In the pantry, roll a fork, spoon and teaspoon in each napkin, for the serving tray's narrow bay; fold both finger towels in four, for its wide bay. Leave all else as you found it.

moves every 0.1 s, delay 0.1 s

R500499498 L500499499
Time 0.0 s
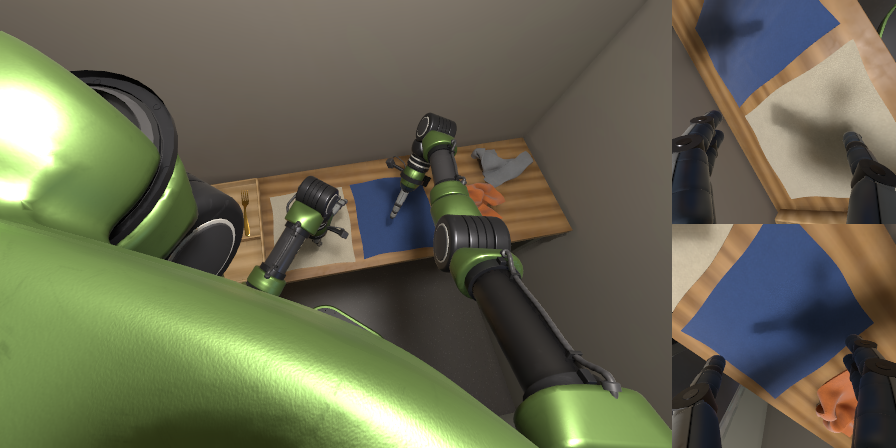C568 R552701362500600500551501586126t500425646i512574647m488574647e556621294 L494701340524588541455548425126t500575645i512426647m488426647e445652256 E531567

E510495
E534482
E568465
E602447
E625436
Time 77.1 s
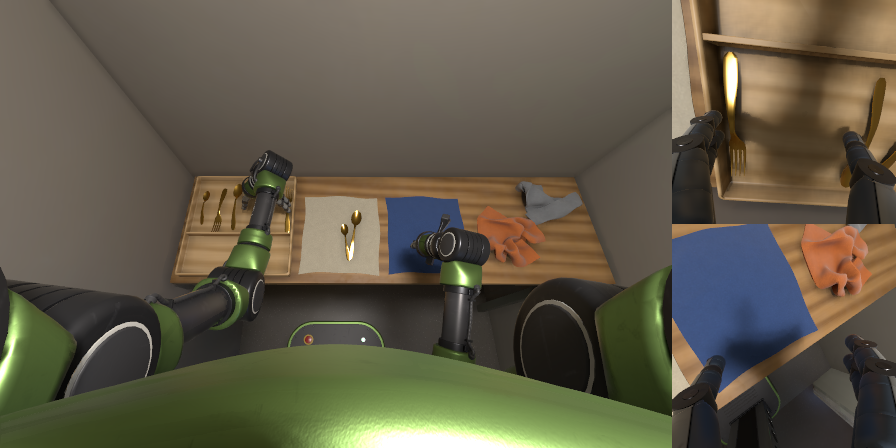C566 R578694314542589516585467460126t500425646i512574647m488574647e554649214 L446717362500600500400500500126t500575646i512426647m488426646e453650277 E500566

L500507498
L500506499
L500507499
L500507500
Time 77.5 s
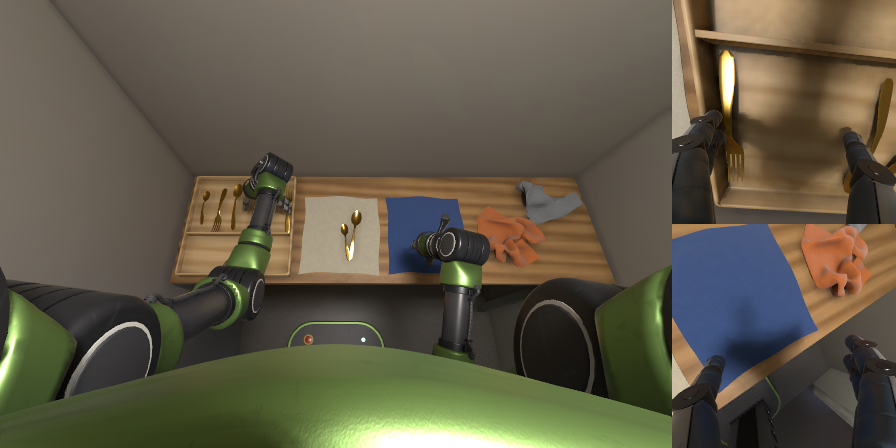C566 R578694314542589516585467460126t500425646i512574647m488574647e554649214 L446720362500600500400500500126t500575646i512426647m488426646e453649277 E500566

L500506499
L500505500
L499505499i500501500
Lm500501501
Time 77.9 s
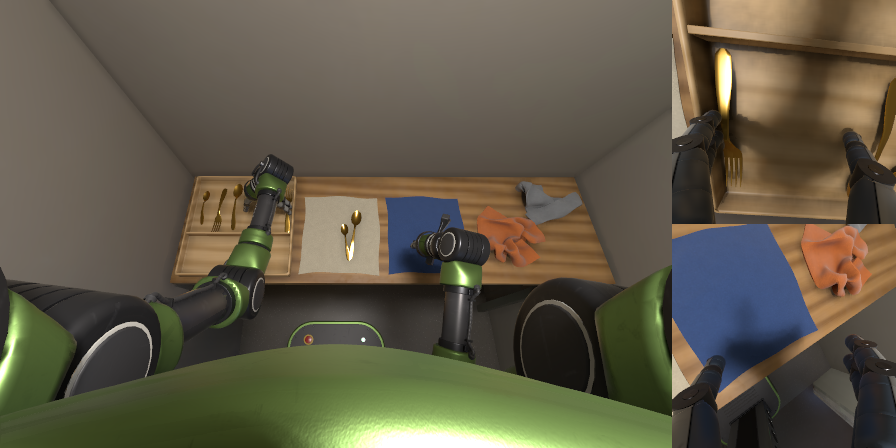C566 R578694314542589516585467460126t500425646i512574647m488574647e554649214 L446722362500600500400500500126t500575646i512425646m488425646e453649278 E500566

L499503499
hold
hold
hold
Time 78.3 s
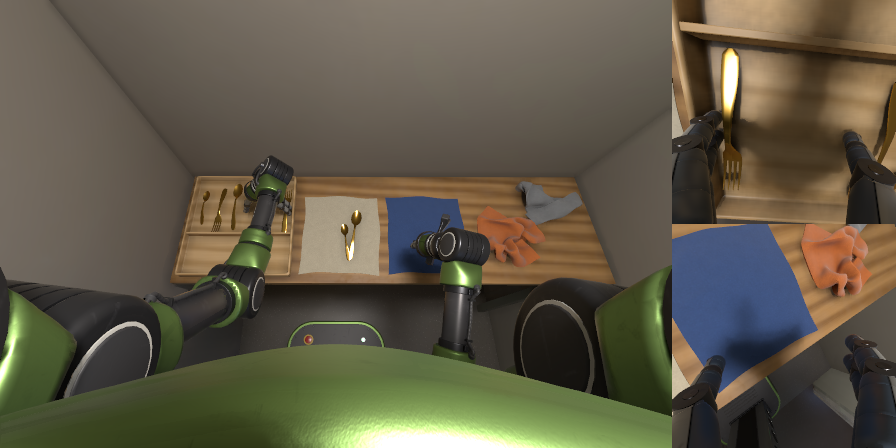C566 R578694314542589516585467460126t500425646i512574647m488574647e554649214 L446723362500600500400500500126t500575646i512426646m488426647e453649278 E500566

hold
L500500499
L500501499
L500502499
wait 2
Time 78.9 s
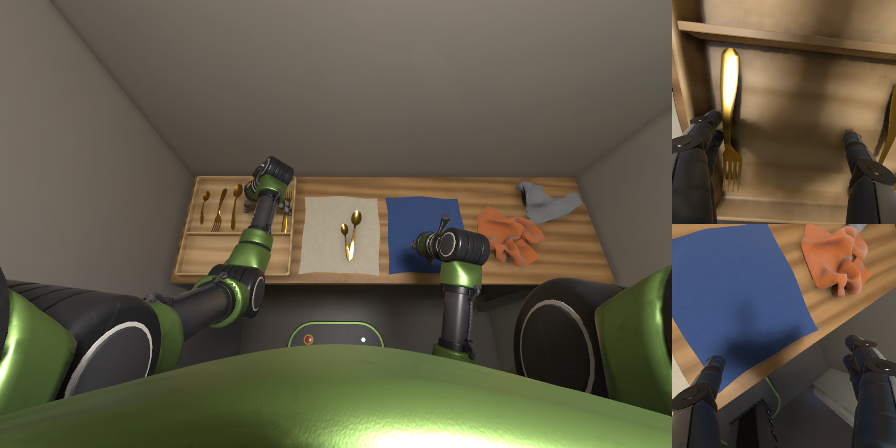C566 R578694314542589516585467460126t500425646i512574647m488574647e554649214 L446723362500600500400500500126t500575646i512426647m488426647e453649278 E500566

hold
L498500499t500496500i500504500m500504500
L496499499t500488500i500512500m500512500
L493499499i500512500
L492498499t500490499i500511499m500510499
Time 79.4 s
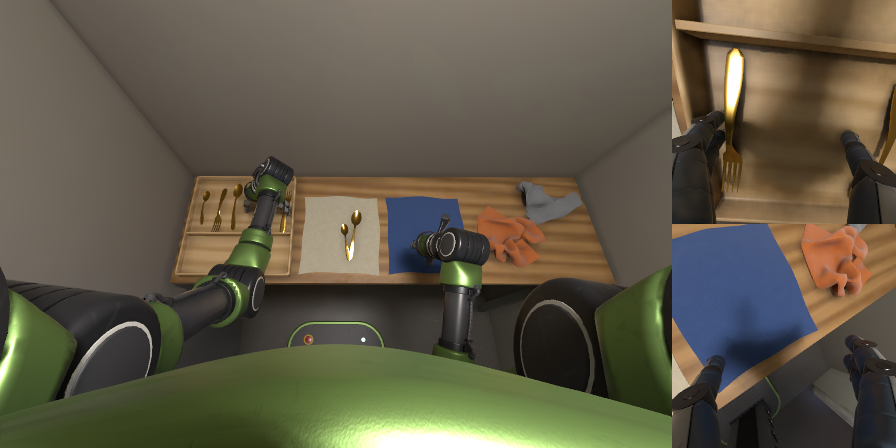C566 R578694314542589516585467460126t500425646i512574647m488574647e554649214 L445724362500600500400500500123t500570646i512431647m488431647e453649278 E500566

L491498499t500490499i500510499m500510499
L490498499t500499500i500501500m500501500
L490498499t500493501i500505501m500505501
L490498499t500498500i500502500m500501500
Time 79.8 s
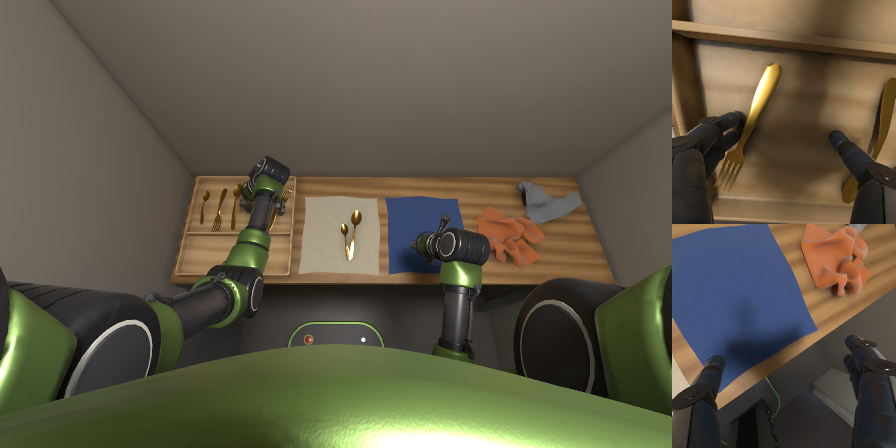C566 R578694314542589516585467460126t500425646i512574647m488574647e554649214 L443723362500600500400500500098t500558645i512444646m488443647e453649278 E500566

L492498499t500493500i500506500m500506500
L493499499t500491500i500508500m500508500
Lt500500499i500501500m500500499
Lt500502500m500501500
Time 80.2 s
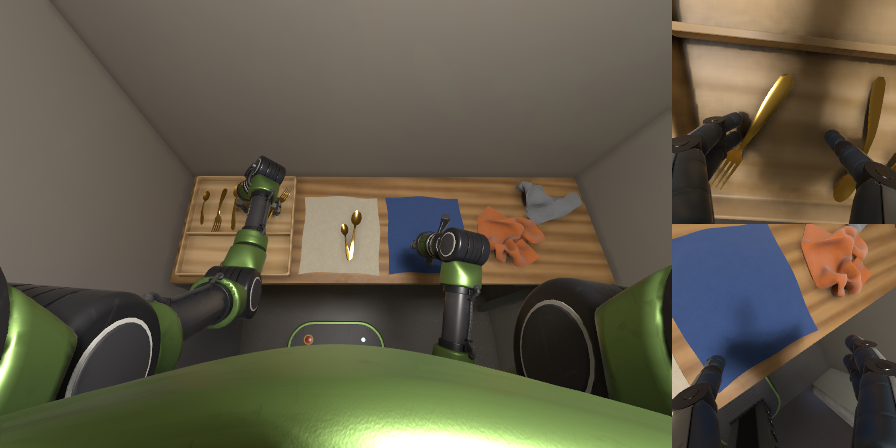C566 R578694314542589516585467460126t500425646i512574647m488574647e554649214 L440723362500600500400500500088t500553646i512448647m488447647e452649278 E500566

Li500497500m500499500
Lt500501500
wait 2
L502492499
L503485499
